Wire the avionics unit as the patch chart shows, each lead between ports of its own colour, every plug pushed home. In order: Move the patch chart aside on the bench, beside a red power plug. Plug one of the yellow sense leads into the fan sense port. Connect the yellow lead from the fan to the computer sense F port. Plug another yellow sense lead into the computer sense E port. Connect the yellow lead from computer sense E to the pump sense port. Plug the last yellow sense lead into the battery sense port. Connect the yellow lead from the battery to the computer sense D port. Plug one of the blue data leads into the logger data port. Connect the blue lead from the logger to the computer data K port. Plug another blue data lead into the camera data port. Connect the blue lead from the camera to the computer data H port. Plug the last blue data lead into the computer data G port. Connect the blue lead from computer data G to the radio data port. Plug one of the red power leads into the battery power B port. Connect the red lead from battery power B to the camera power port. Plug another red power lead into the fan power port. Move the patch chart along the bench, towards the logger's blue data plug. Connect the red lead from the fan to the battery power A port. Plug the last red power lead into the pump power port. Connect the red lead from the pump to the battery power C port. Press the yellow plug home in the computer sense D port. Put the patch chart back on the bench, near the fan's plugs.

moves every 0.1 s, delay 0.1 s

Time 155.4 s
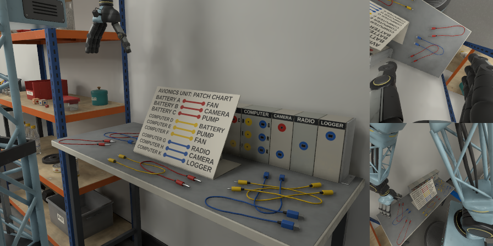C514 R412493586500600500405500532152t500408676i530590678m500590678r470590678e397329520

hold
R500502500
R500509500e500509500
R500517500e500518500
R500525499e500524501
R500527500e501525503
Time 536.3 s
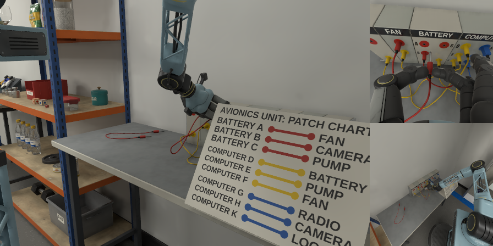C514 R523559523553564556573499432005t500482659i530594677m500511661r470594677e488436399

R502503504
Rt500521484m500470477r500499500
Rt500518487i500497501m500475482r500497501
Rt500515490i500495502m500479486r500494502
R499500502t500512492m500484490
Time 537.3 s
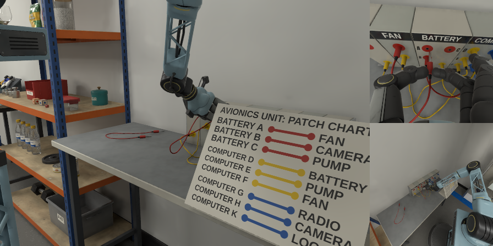C514 R524561529554564555572498431006t500482659i530592678m500511661r470592678e490439406

R502500505500501500500
R502500503
R502500503
R503499504i500501499r500502499
R503499504
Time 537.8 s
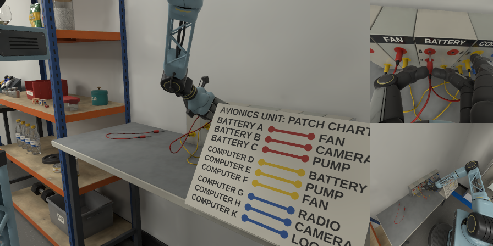C514 R525562532555564554571498430006t500482659i530594677m500511661r470593677e491439409

hold
hold
R500500500
hold
R500500500502499498500
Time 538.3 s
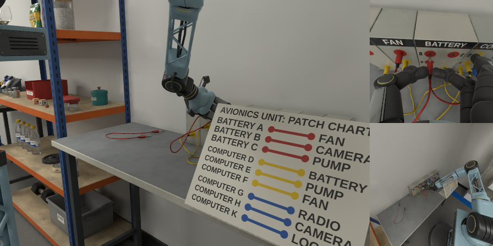C514 R526562533554564554571498430006t500482659i530594676m500511661r470594676e491438410

R500500500507499493500
R499501500511499489500m500483489
R499500501513499488500t500514490m500480486
R500499502514499487500t500517489m500476484e487569462
R501500503515499487500t500519487m500474481
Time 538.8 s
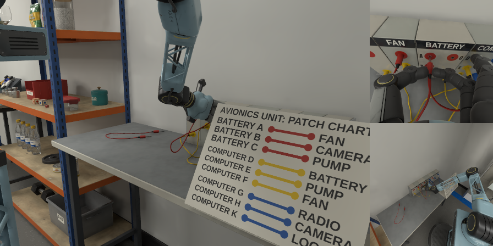C514 R526561534562548563572497431006t500482659i530594676m500511661r470594676e490455400

R502500503515499486500t500520486m500471478
R504500505515499486500t500522484m500468475
R504500507513499488500
R505501507508499493500
R507499508
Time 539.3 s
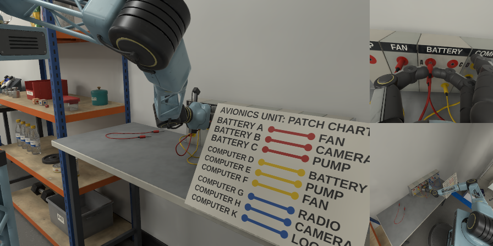C514 R527561535568520571573497431006t500482659i530594676m500511661r470594676e481486387

R509499511
R510499512
R510500511
R508500509
R508500509
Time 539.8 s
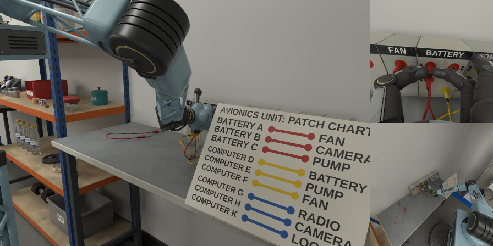C514 R530561538568518571573498431006t500483658i530595676m500512661r470594676e481489389

hold
hold
R504500505
R501500501t500517490m500474483
R500500501t500506497m500490495
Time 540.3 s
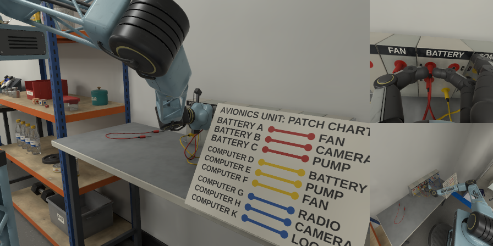C514 R530561538568518571572498431006t500483658i530595676m500512660r470594676e481489389

Rt500500499m500499500
Rt500499500m500501500
hold
Rt500498500m500501500
Rt500496500m500503500
Rt500492500i500509496m500509499r500510495
Rt500494500i500515492m500509499r500519489
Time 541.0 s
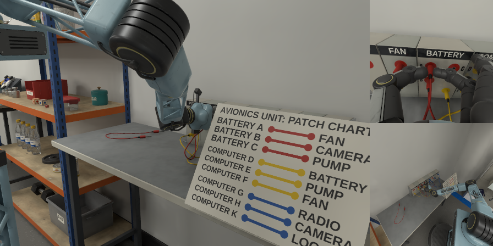C514 R530561538568517571572498431010t500480658i530595676m500514661r470594676e481490389

Rt500498500i500524485m500506500r500520488
Rm500502500r500518488
Rt500501500i500513490r500512491
R499500499t500501500r500508494e498503497
R493498493i500504497
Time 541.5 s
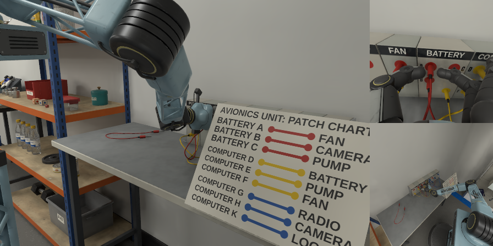C514 R530561538568517571573498431022t500476658i530620660m500521660r470620661e481489389

R486496486499500501500r500502498
R485492485496501504500r500501499
R486490488491501508500
R487488492488500511500r500504497
R487487493487500511500r500504496
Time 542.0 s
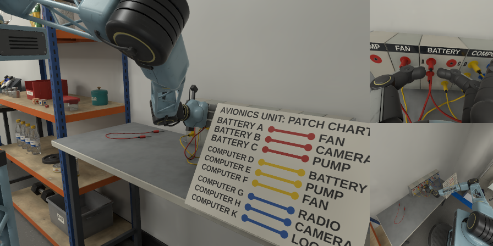C514 R524558533567525570573498431022t500477658i530625657m500521660r470622659e481481385

R488486492487501511500r500504496
R488487492488501511500r500505495
R492491495492501507500r500508492
hold
Rr500510490
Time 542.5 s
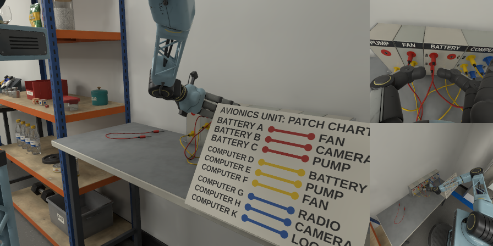C514 R518553529559549564574499433022t500477658i530624657m500521660r470620661e487452391

R500500499r500510489
Rr500511489
Rr500512488
R500499499499502500500r500511488
Rr500509489
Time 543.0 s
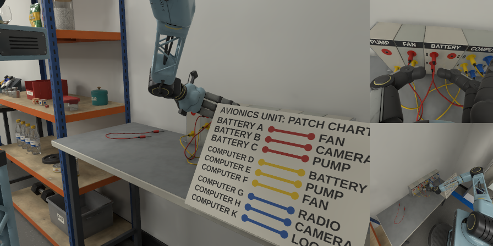C514 R518553529559550564574499433022t500477658i530624657m500521660r470624658e487451391

Rr500508490
Rr500508490
Rr500509489
Rr500509488
Rr500510487e504486514
Rr500510486e505478522
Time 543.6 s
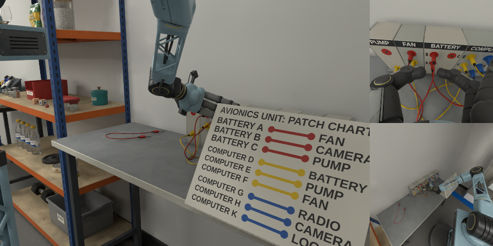C514 R518553529559550563574499432022t500477658i530624657m500521660r470627655e487450392

Rr500510486e505475525
Rr500510486e505474526
Rr500509487e504474527
Rr500509487e503476528
Rr500509487e503475529
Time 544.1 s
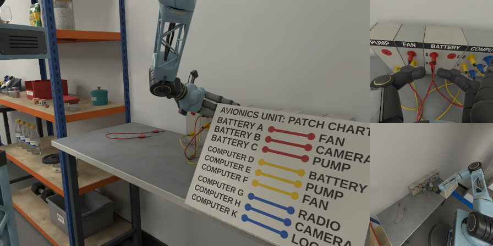C514 R518553529559550564574499433022t500477658i530624657m500521660r470629652e489439402

Rr500509487e502474530
Rr500509487e501476531
R499500500r500509487e500478533
R499498500499502499500r500509487e500477531
Rr500509487e499478533
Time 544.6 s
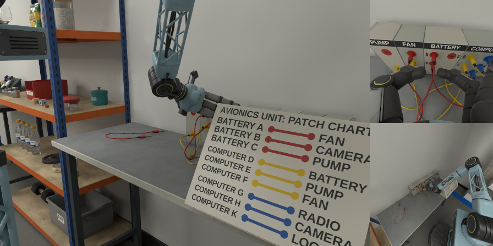C514 R518553529559550564574499433022t500477658i530624657m500521660r470631651e490428414

Rr500508488e498479533
Rr500508488e497480534
Rr500508488e496480534
Rr500508488e495481535
Rr500508488e495482534
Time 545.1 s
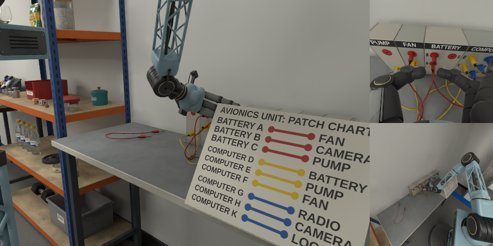C514 R518553529559550564574499433022t500477658i530624657m500521660r470631651e489419427

Rr500508488e494483535
Rr500508488e493484535
Rr500508488e492485535
Rr500508488e492486535
Rr500508488e491487536
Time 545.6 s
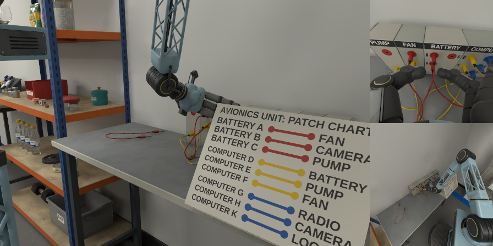C514 R518553529559550564574499433022t500477658i530624657m500521660r470631651e486411442

Rr500508488e490488536
Rr500508488e490489534
Rr500508488e489490535
R493496498t500499500m500501500r500508488e488489532
R481490496r500508488
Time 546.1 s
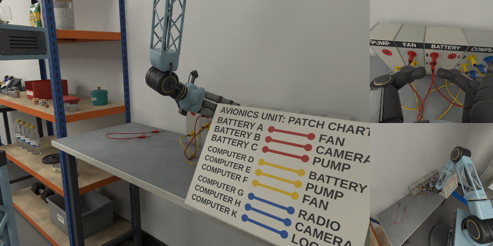C514 R518553529559550564574499433022t500477658i530624657m500521660r470631651e482406457

R467485493r500508488
R455481489t500499500r500509487
R447480491r500509487e484480523
R442483497r500510485e483485531
R443490509498504499500r500505493e485496538
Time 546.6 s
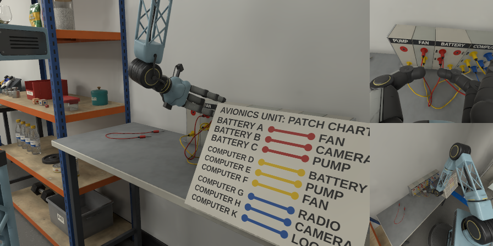C514 R502546526558550564574499433023t500476658i530624657m500522660r470632650e477398463

R447502520497506499500r500496504
R451510528497509500500r500494507
R453516535496510500500r500495505
R456519539496511500500r500498502
R460523541496511500500r500498502
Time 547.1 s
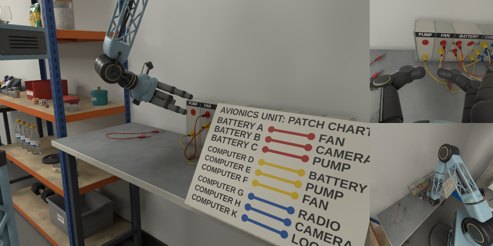C514 R476547536565552555566496425024t500475658i530624657m500522660r470627655e470402486

R463525542496511501500
R464526542496511501500
R466525543496510501500r500499501
R467526543496510502500
R469526543496511502500
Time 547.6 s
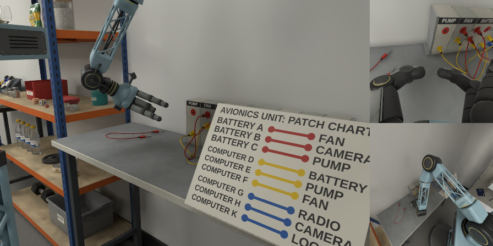C514 R458559557573556538551491415024t500475658i530624657m500522660r470625657e459418513

R469526542496511502500
R469526543496510502500e476536531
R469527542496510502500
R471527539497509502500
R474525535497508502500
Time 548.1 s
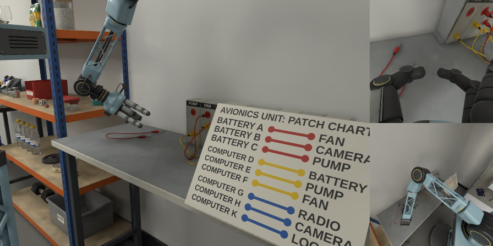C514 R442573578577561519534485407024t500475658i530624657m500522660r470625657e446436531

R480523528498507502500
R487522519499506502500
R493518510499504501500
R497510504
hold
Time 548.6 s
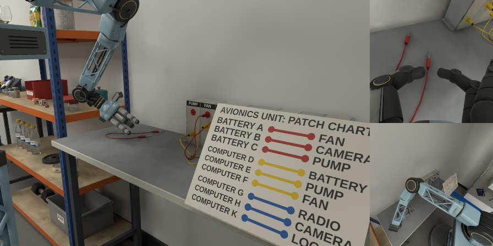C514 R433585591577563506522482404024t500475658i530624657m500522660r470625657e435451540

hold
hold
R513505502
R525512503
R526520502
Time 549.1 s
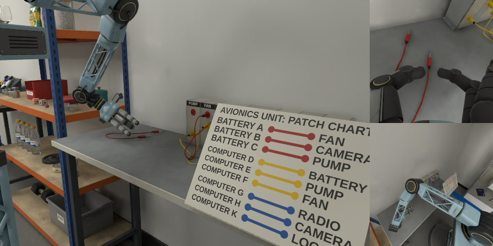C514 R434587592577563506523482404024t500475658i530624657m500522660r470625657e436452540

R516524502
R507522501e502519498
R502517501
R502509500
hold
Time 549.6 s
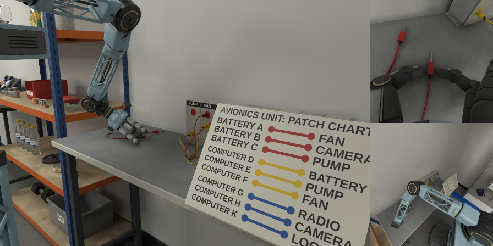C514 R442597592577563506522482404023t500476658i530624657m500522660r470625657e437461538

hold
R499502498
R499501498t500501501m500498500
Rt500505500m500495500
Rt500505500
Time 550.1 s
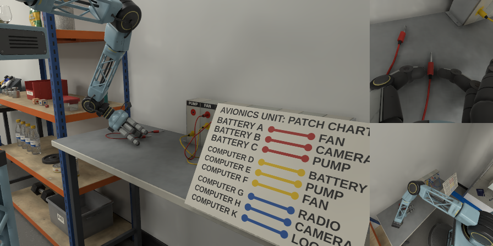C514 R442597592577563507523483404023t500476658i530624657m500522660r470625657e438460538

Rt500505500m500495500
Rm500495500
Rt500503500m500495500
Rt500504500m500495500
Rt500504500m500495500
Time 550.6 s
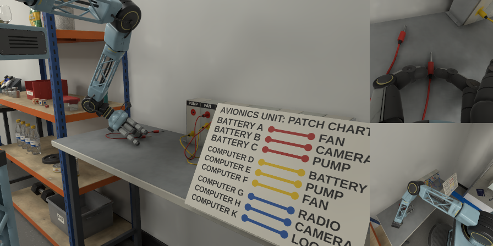C514 R442597592577563507523483404010t500481658i530624657m500514660r470625657e438460538

Rt500504500m500495500
Rt500503497m500494496r500499501
Rt500511492i500497503m500481487r500496503
Rt500518487i500493506m500471477r500493506
R499500499t500520486i500491508m500469475r500493506
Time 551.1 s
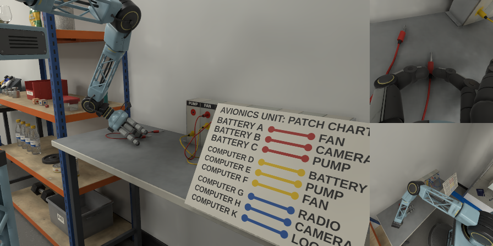C514 R442597592577563507523482404006t500483658i530624658m500512661r470623658e437461538

R499498499t500521486i500492506m500467475r500492506
R499495499i500491506r500492506
R499491499t500519488i500493505m500471479r500492506
R497487499t500516490i500495503m500476483r500492505
R495484499t500512492i500498501m500480487r500492505
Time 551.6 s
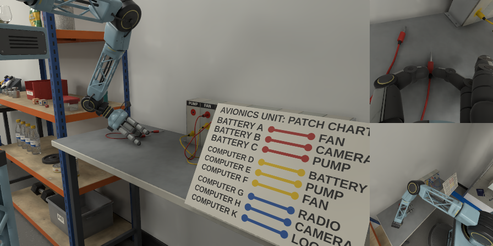C514 R441595592577563506523482404006t500483659i530606671m500512661r470612668e438459538

R493483499t500511493i500501499m500483489
R495489499t500511494i500505497r500494503
R499495500
hold
Ri500504497r500496502
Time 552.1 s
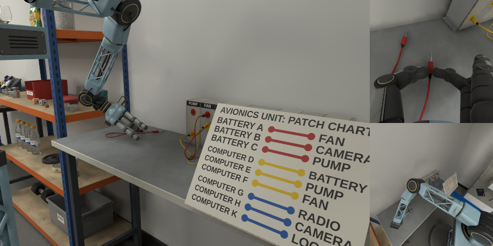C514 R439589592577563507523482404006t500483659i530603673m500512661r470601674e438454538

hold
R502496498500499500500
R507485496500496500500
R516475493501493500500
R528471488501491501500
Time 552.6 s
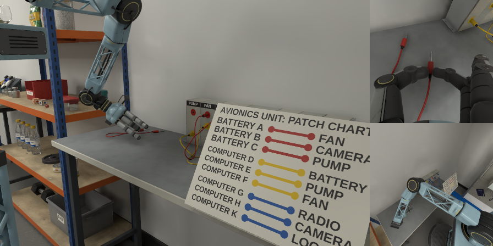C514 R440587591577563508525482405006t500483659i530602674m500512661r470597676e439451537

R539473482501490501500e534462470
R544473480501489501500t500511493i500506496m500482488r500499500
R544474477501489501500t500512493
R541473474501489501500t500514491m500478485r500499500
R537474469501488500500r500498501
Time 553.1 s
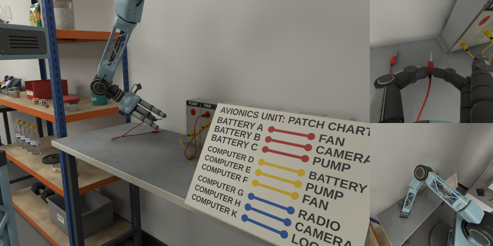C514 R459573583573564523542485411006t500483659i530602674m500512661r470596676e454431523

R534474463501488500500
R529474459501489501500t500516490m500475483e525463452
R523474456501489501500t500518488m500473479
R519476453501489501500t500516490i500505497m500475483r500499500
R517478451501489501500t500518488m500472480
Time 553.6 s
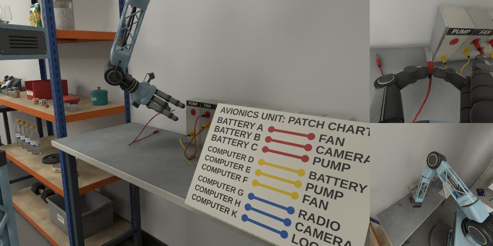C514 R475559564566564539560487421006t500483659i530602674m500512661r470594677e466411500

R520483456501489501500t500520487m500470477
R529493469501491501500t500522485m500467474r500501499
R534504487501494501500
R532515507t500521485m500468474r500501500
R525519519t500518488m500472479r500499501
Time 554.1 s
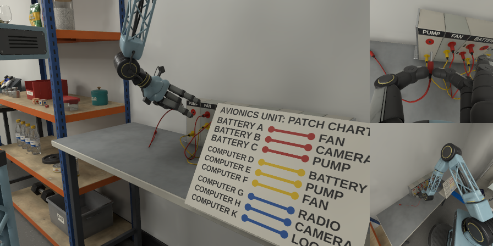C514 R487553546558564550572489432005t500483659i530607671m500512661r470594676e474401477

R518517520t500515490i500499500m500477483r500498501
R513512514t500517489m500474481r500499500
R507505507t500519487i500501499m500471478
hold
Rt500516489i500504497m500475482r500498501
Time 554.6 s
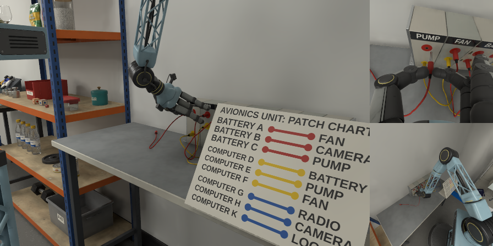C514 R496561553557564551573489432005t500483659i530602674m500512661r470593677e476408479

R499500500t500513492i500503498m500480486r500495502
Rt500511493i500504498m500483489r500498501
Ri500506496r500501500
R498502505
R497504510r500503499
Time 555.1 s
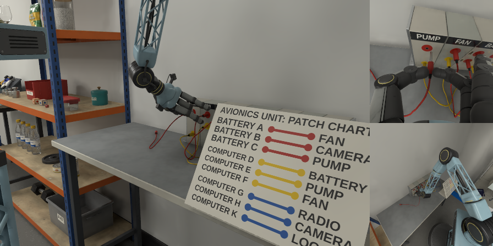C514 R496561553557564551573489432006t500483659i530603673m500512661r470591678e476408479

R498504510i500498501
R501501506
R503499503i500496502
R503499503
R503500504i500497501
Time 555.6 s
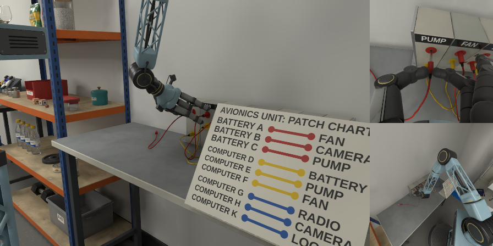C514 R496562557557564551573489432006t500483659i530603673m500512661r470594677e476410482

R503500505i500497501
Ri500496502
R501500501i500495502
hold
hold
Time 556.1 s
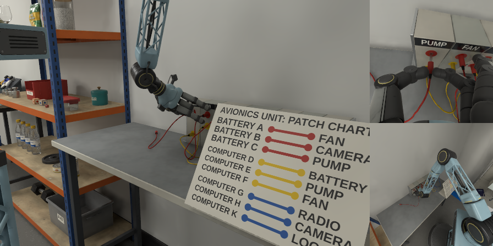C514 R497562559557564551573489432006t500483659i530596676m500512661r470594677e476410483

R500500500505499495500
R500500500511498490500
R500501500514498487500m500481487
R501500501514498487500t500514491m500478484r500501499
R501500502514498487500t500516490m500475482
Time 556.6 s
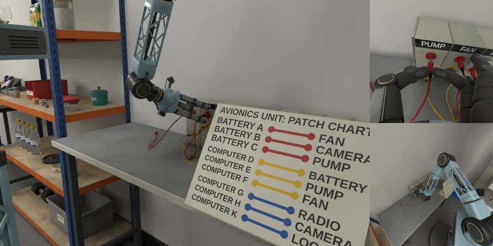C514 R498562559564549560573489432005t500483659i530595676m500512661r470594677e479419481

R502499503515498487500t500518488m500472479
R504500504515498487500t500520487m500470477
R505501505514498487500t500521485m500467473
R506501507509499491500
R506500508t500523485m500466474
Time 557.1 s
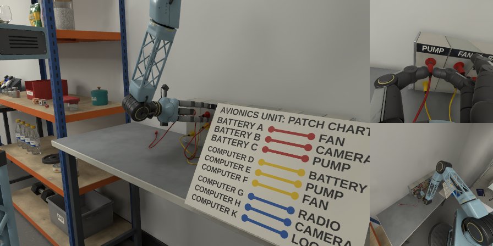C514 R499561561569520570573489432006t500483659i530595676m500512661r470595676e484439481

R509498510
R511499512
R512499513
R510500511
R508499509
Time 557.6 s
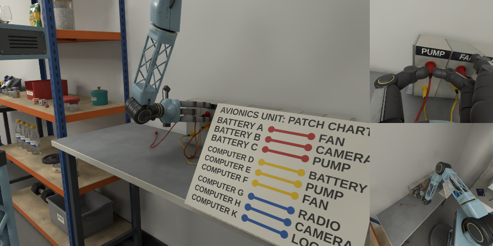C514 R501561563569518570572489432006t500483659i530595676m500512661r470595676e484441482

hold
hold
R504499505
R501499501t500522485m500466475
R501500501t500516489i500508496m500475482r500507497
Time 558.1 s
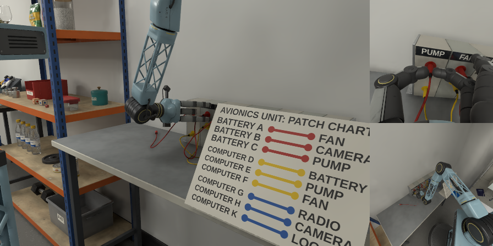C514 R501561563569518570572489432006t500483659i530595676m500512661r470595676e484441482

R501500501t500504496i500520489m500494493r500520489
Rt500495500i500520488m500507499r500523486
Rt500493500i500516489m500510499r500520486
Rt500492501i500513490m500511501r500513490
Rt500496500m500505501
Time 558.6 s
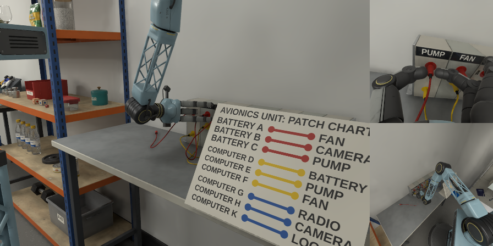C514 R501561563569517570572489432017t500479658i530617663m500519660r470620661e484442482

hold
R499499499500500501500m500499500
R496495496496501504500
R493491493492501508500t500501500
R491487491489501510500
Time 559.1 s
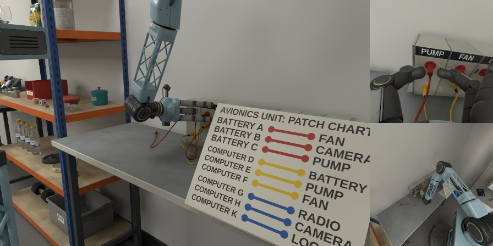C514 R500560562569522569572489432022t500476658i530625657m500521660r470625657e484439481

R491487490488502510500
R491487490488502510500
R491487490488502511500
R491487490489501511500
R492488490489501510500
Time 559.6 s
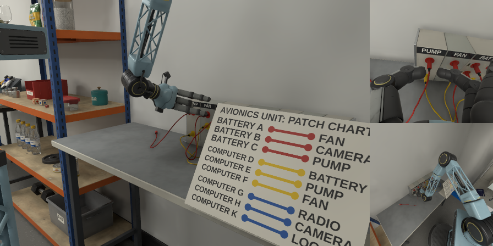C514 R495554557564547560572489432021t500477658i530625657m500521660r470625657e480417479

R494492494493501507500
hold
hold
R502500501499500500500
hold
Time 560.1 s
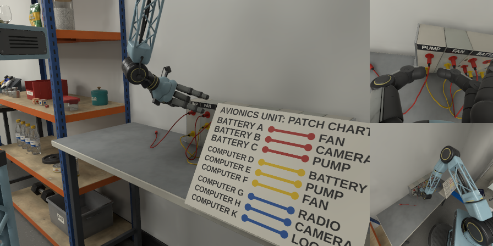C514 R493552555561557556572489432021t500477658i530624657m500521660r470625657e476406478

hold
R487494497t500498500m500501500
R473488494e495491501
R459482492
R453480491
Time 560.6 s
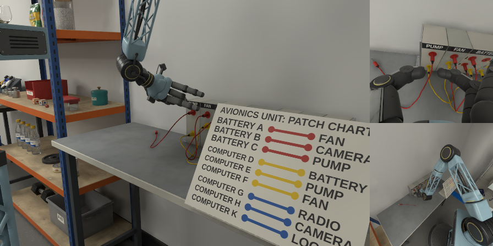C514 R486549553561557555572489432023t500476658i530624657m500522660r470625657e474403478

R449481496
R449487502500499500500
R455500516500496500500
R465513529499491500500
R478525538498486500500
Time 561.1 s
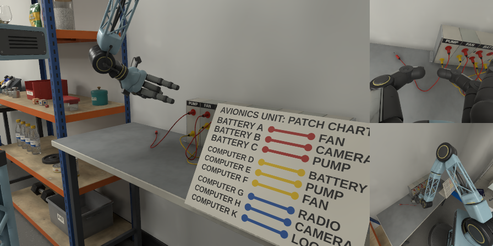C514 R462543555558557558575489435024t500475658i530624657m500522660r470625657e468399487

R489531541497482500500
R497534541497481500500
R501534542498480500500
R503535542498480500500
R504536541497479499500
